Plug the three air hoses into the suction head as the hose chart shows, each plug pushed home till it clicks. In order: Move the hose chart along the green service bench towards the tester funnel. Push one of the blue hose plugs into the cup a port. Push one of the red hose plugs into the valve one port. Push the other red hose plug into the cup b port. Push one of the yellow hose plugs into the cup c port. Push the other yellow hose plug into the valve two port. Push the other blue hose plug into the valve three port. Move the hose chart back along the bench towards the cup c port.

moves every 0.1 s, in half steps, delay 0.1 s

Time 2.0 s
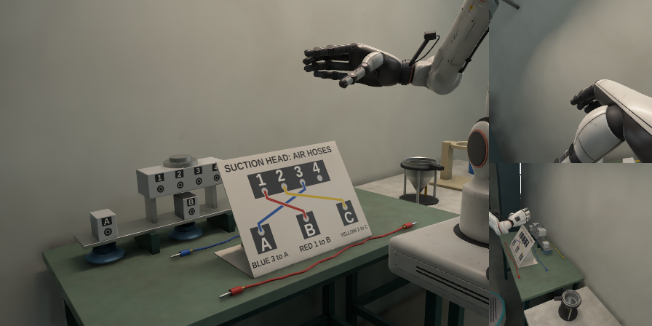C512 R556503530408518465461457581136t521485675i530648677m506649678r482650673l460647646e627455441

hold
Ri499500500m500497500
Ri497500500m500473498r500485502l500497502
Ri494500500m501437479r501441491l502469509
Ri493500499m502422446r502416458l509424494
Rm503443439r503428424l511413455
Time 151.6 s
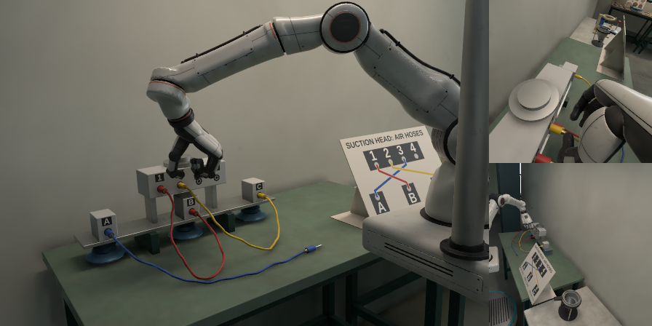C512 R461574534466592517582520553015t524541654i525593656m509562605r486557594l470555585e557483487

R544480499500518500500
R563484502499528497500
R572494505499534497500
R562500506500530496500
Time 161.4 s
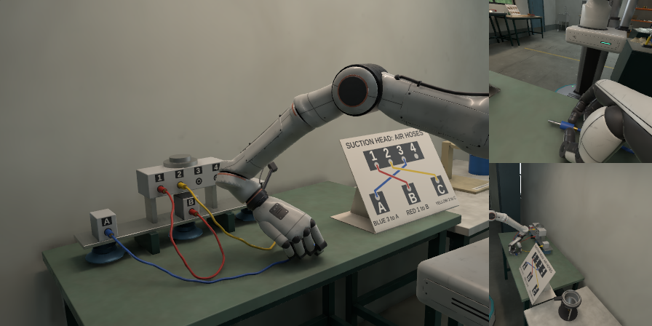C512 R542623517538588530562500421000t525550654i526580656m509564589r486561580l469559572e563514469

R474424497505484503500t502511495i502489494m500500499
R458430493507472504500t502514494i503487493m500499501
R454444493508468502500t502517492i503484491r500500501l501499501
R455454494508466502500t503519491i504482489
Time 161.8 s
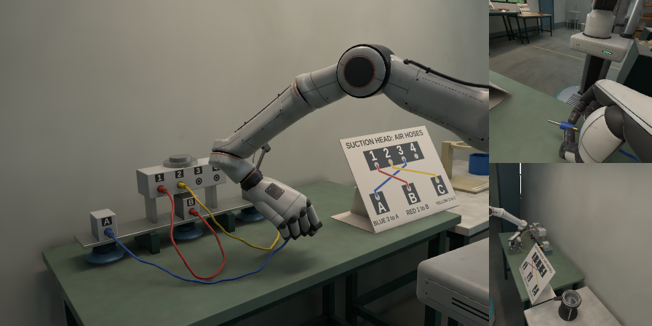C512 R536608517532588536570504429001t525550654i526580656m509565588r485562578l468560571e564504463

R459464496508464502500t503521490i504480488
R461466497507464504500t504523488i505478486
R460468499505466503500t503522489i504479487r500500499
R462470500504466505500
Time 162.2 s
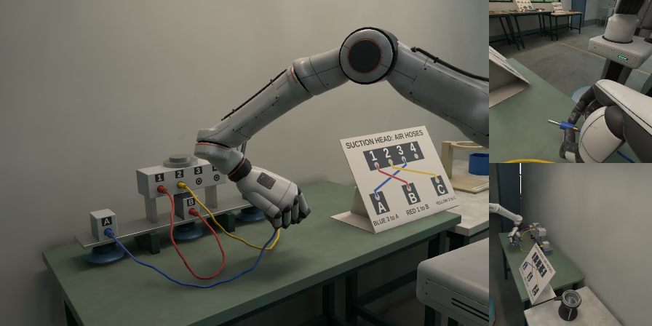C512 R526600517518586548586509450000t525550654i526580656m509564588r485562580l469559572e564497455

R461474502503464504500t503519491i504481489
R462474500503464504500t503517491i502484490
R461476502500464504500t503517492i502484491
R461474504500464504500t503513494i502488494m500500499l500501499
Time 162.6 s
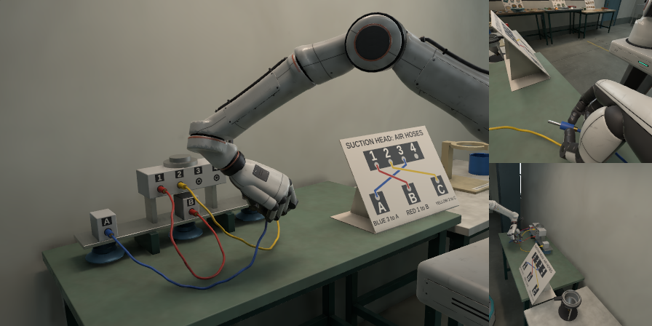C512 R516594518503585553596512475000t524550654i526579656m509564588r486561579l469559572e565492449

R461476504498464504500t503515492i500486492
R460476503497464505500t503515493i502487493
R461478509495464504500t503512494i502489494
R459476512494464503500t503513494m500500501
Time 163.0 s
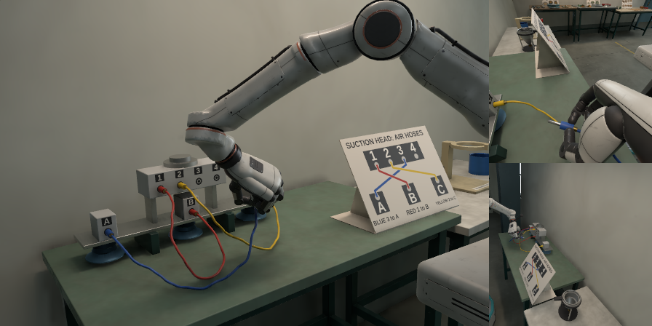C512 R505589518486586550599515502000t525550654i526579656m510564588r486561579l468560571e567487445

R459478512494466503500
R458478514494466503500l501499501
R456478519494464503500t503515492i502486492
R454480527494466503500t503518491i502484491
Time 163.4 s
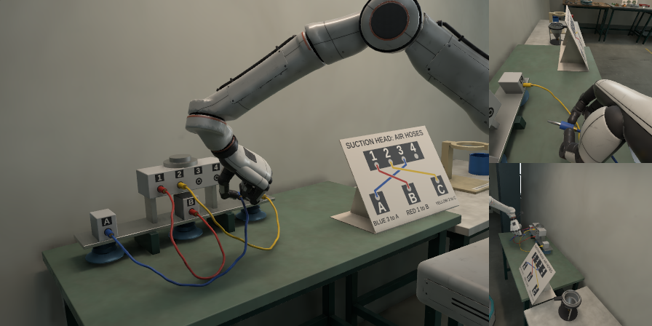C512 R495585521473588540595517527001t525550654i527579656m509564588r486561579l468560571e569484445

R446482541494468503500t503520489i503482489
R442486553494470503500t504523488i505480488
R452490551496482503500t504524487i505479487
R470496543499494502500t504525487i505477487
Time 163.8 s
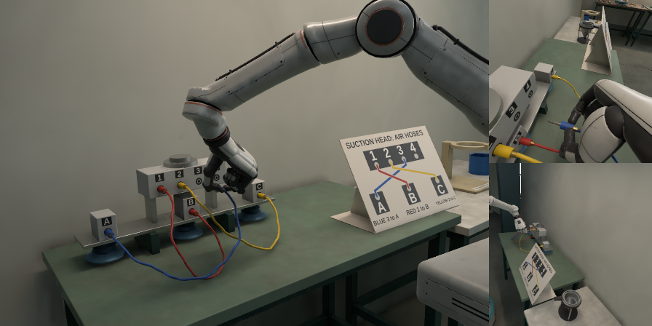C512 R482582529464589527585520548000t525550654i526579656m509564588r486561579l468559572e568488449

R487498525
R497498510
hold
Rt504522489i504481489
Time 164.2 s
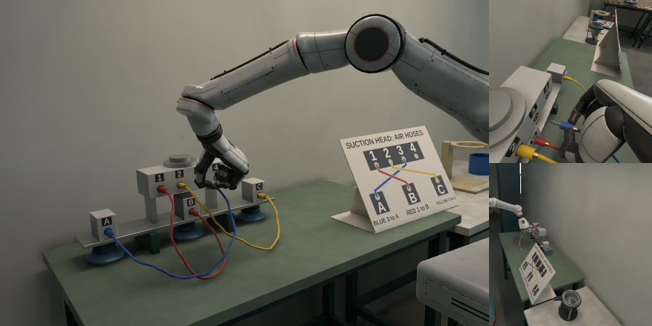C512 R478582535463589526584521550000t525550654i526579656m509564588r486561579l468559572e565493452

Rt503518492i503485492m500501498r500501498l500501498
R501496503t503513494i502489494
R496494507500498500500t503512495i502490495r500501499l500501499
R493494512m500500501l501500501
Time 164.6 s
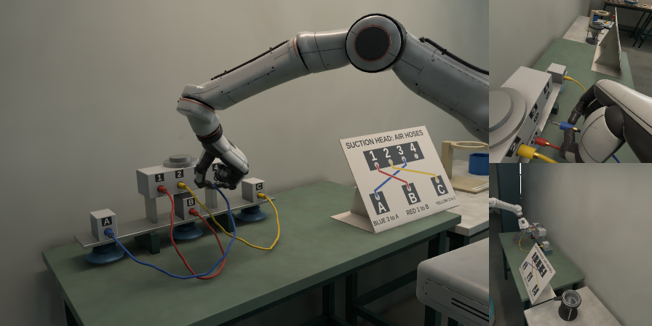C512 R477581535462589526584521550001t525550655i526579657m509565587r486562578l468560570e565493452

R491494516500496500500
R491494516m500499502r500499501
R492494514
R493498512
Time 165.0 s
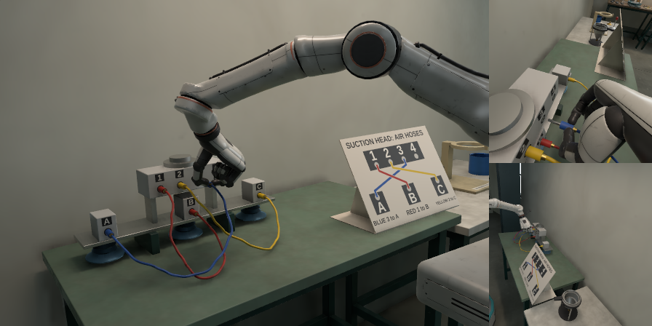C512 R475581538462589525583521552001t526550654i526579657m509565588r486562578l468560571e564496454

R494498511
R496498507
R499496506
R501496503
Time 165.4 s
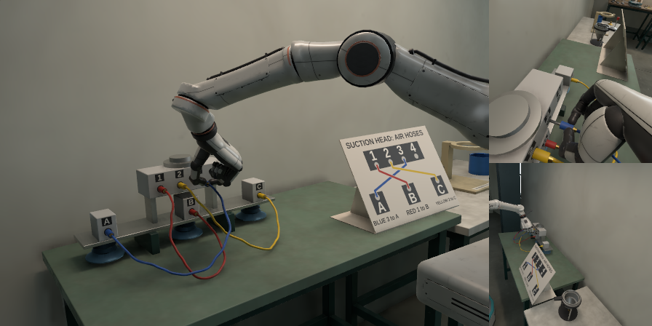C512 R473581540462589525583521552000t526550654i526579657m509564589r486561579l468560571e562500455

hold
hold
hold
hold
hold
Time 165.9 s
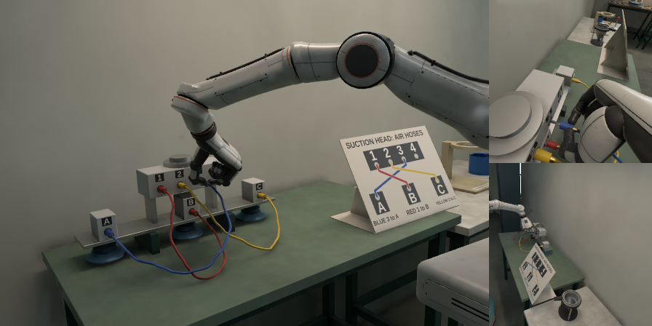C512 R473581541462589525583521552000t526550655i526579657m509564589r486561579l468560571e562500455

R504496497
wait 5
R502496501
R501496503
R498496504
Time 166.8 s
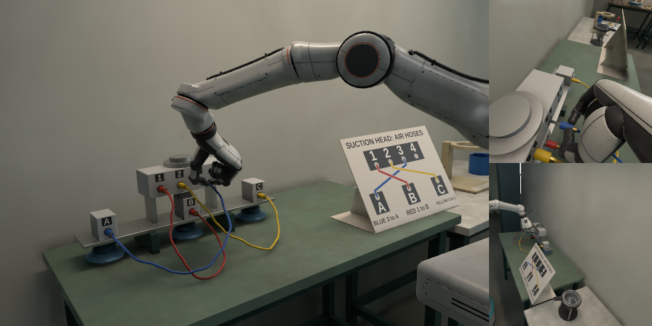C512 R473581541462589525583521552000t526550655i526579657m509564589r486561579l468560571e562500455

R497496505
R497498505
R496498507t501514493i502487493l501499501
R495496509t502517492i503484491
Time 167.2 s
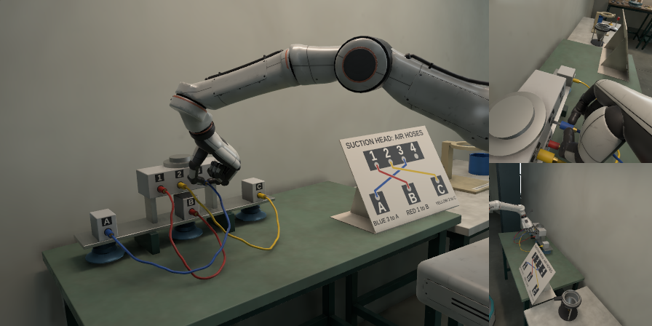C512 R472581542462589525583521552000t526550654i526579657m509564589r486561579l468560571e561502456

R496496512t503519490i504482489
R493496512500498500500t503521489i504480488
R492496514t504523488i505477486
R492494514t505524487i505476485
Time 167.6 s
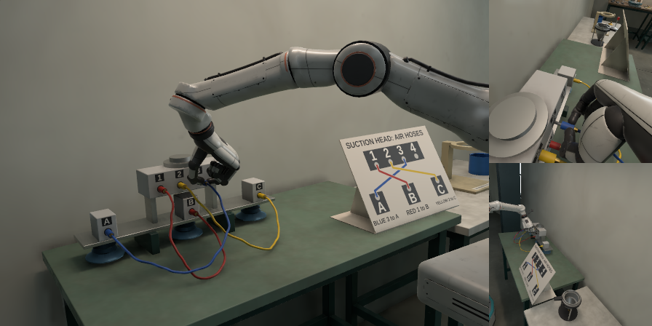C512 R471581543462589525583521552000t524551654i526580657m509564589r486561579l469559572e560504457

R506496494
hold
hold
hold
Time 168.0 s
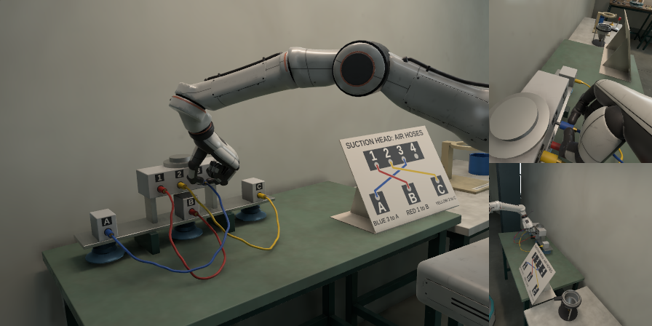C512 R471581543462589525583521552000t525551655i526579657m509564589r486561579l469559572e560504457

hold
hold
hold
R503496499
R495496509
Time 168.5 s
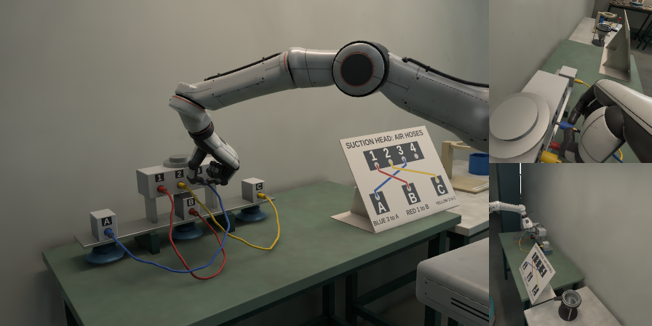C512 R471581543462589525583521552000t525551655i526579657m509564589r486561579l469559572e560504457

R490496519
R483498527t504522488i504478486
R480496533t504524487i505476484
R484496525
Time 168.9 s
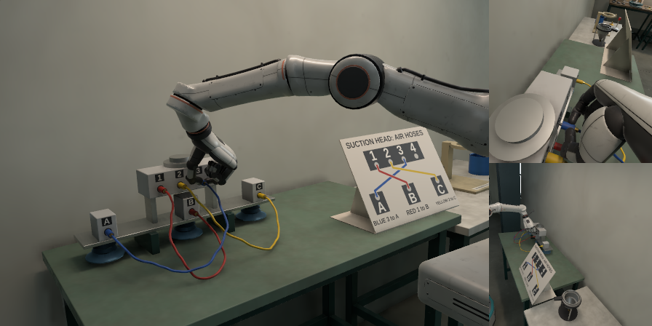C512 R469581546462589525583521552000t523551654i526580657m509564589r486561579l469559572e559510458

hold
R496496507
R500496504
hold
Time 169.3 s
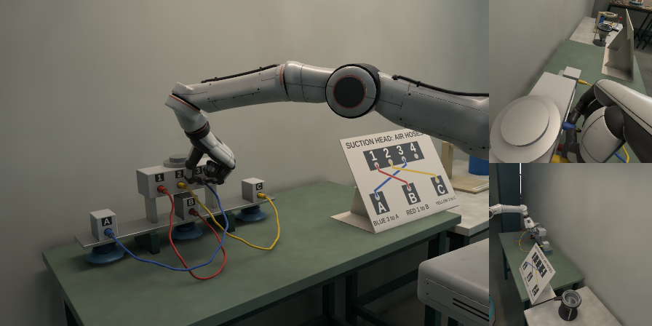C512 R469581547462589525583521552000t521552654i526580657m509564589r486561579l469559572e557514460

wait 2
R498496504t503512494i502487493
Rt500500499i500499500
R501496503t500499500i500501500
R502498501t501498500i500501500
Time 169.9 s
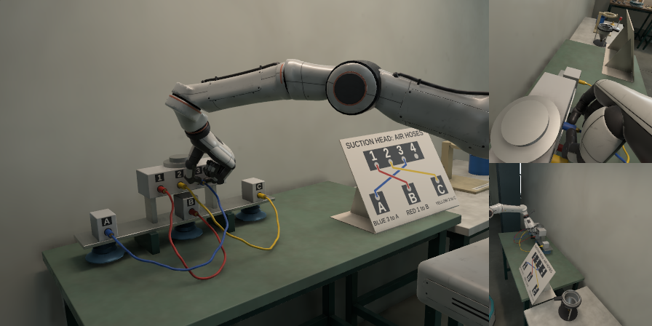C512 R468581547462589525583521552000t521551653i526581657m509564589r486561579l469559572e558512459

Rt501498500i500502499
R503500495t500497500i499503500
R506498494t501491501i499511500m500498506r500498505l501498505
Rt502490501i499513500m500497510l500498504
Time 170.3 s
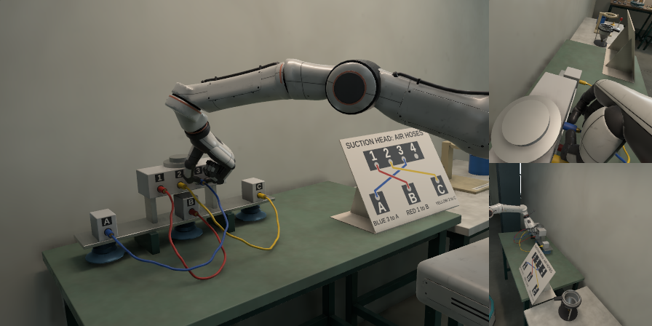C512 R468581547462589525583521552005t521548653i525584657m509564589r486561579l469559572e558512459

R507492495t502494501i499509499m500497511r500497510l501497508
R508492493i500502499m499500509r500499506l501499505
R514486487t501501500i500498500m499501507r500500505
R518478483r500500503l501500502
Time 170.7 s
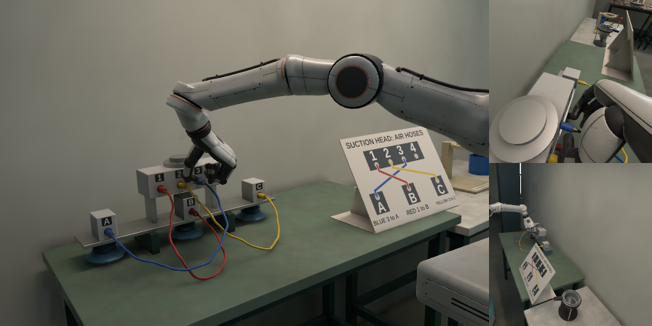C512 R469580546462589525583521553016t523540655i524594656m509561602r486558589l469556580e559509459

R520472479r500500503l501499503
R522474480m500500501l500500502
R518480483r500499502l500500503
R515484490r500499502
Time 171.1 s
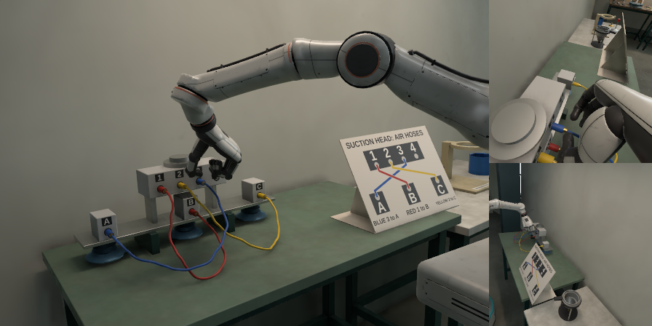C512 R473575542462589525582521553015t524541654i524593657m509562605r486558592l470556583e562500456

hold
R505496498
hold
hold
R515492506499496493500
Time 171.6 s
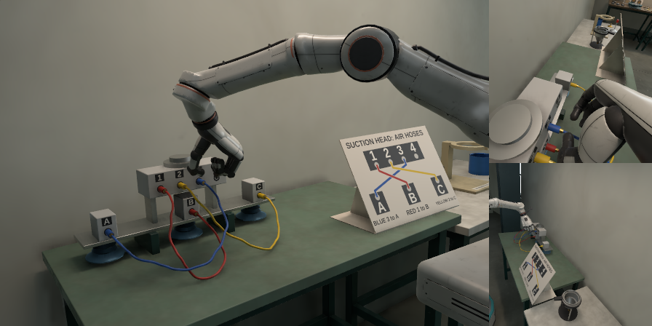C512 R474574541462589525583521552015t524541654i524593657m509561605r486557594l470556585e564497455

R531486514500490484500
R542480523499486477500
R549478527498484470500
R551478527499484468500
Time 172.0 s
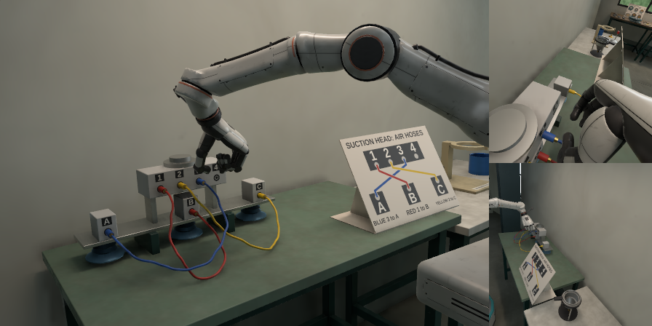C512 R480572544470593522581512558015t524541654i524593657m509561605r486557594l470556585e564497456

R553480528499484468500
R555480529500484466500
R555480529498484465500
R551480527497486467500
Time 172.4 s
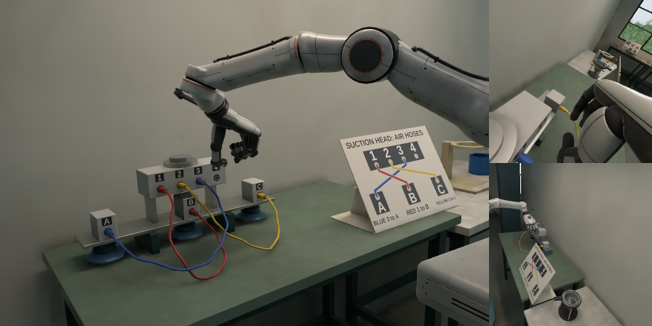C512 R492568550491598519573494568015t524541654i524593657m509561605r486557594l470556585e565498459

R552480530497486467500
R554482531496484466500
R554480531496484466500
R552480530495486468500
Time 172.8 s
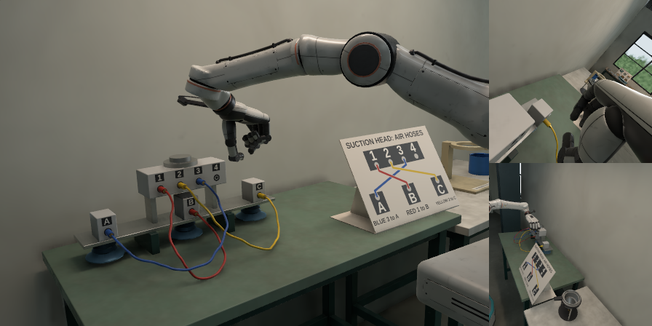C512 R504564557514598516561479576015t524541654i524593657m509561605r486557594l470556585e566500461

R553482533492486468500
R554482534490486467500
R554480534490484467500
R558478536489484469500
